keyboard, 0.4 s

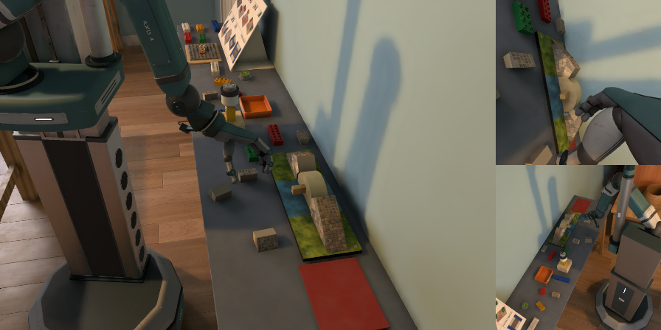R 9 626 761, 27 83 -48, 88 0 48, 67, tips 15 6 125, 21 88 126, 4 88 125. Base. Camera 1565, 0 62 78, 100 -1 0

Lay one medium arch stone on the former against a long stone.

> a50 f26 w48 i2 q2 j1 x1
